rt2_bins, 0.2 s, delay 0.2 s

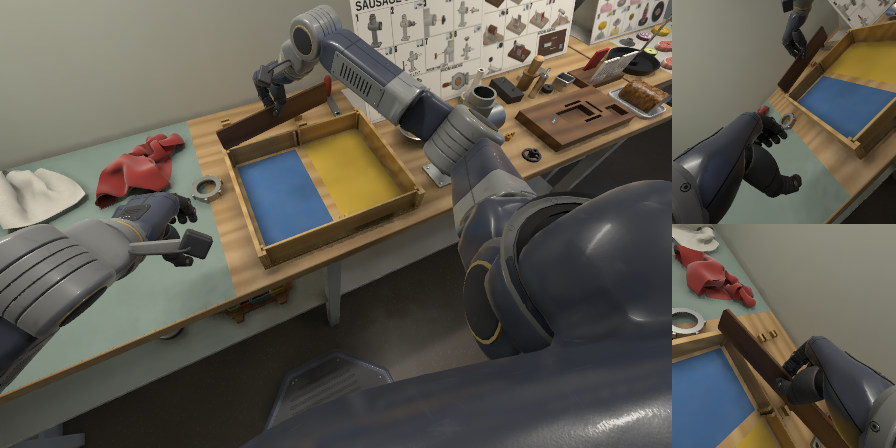R 685 -144 994, 7 3 -100, 87 48 8, 0, tips 16 41 123, 16 56 125, 4 54 124, -12 49 121, -27 53 109. L 401 95 1021, 14 -4 -99, -96 26 -14, 60, tips 15 -9 124, 21 -84 125, 4 -84 125, -12 -85 121, -28 -87 109. Base. Head -25 58. Camera 97 -29 1425, 48 -22 -85, -42 -91 0

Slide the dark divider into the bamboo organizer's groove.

0 116 123 129 128 130 151 255 128 128 128 128 128 128 128 128 128 128 128 128 128 128 128 128 128 128 128 128 128 96 128 128 128 128 128 128 128 128 128 128 128 128 128 128 128 128 128 128 128 128
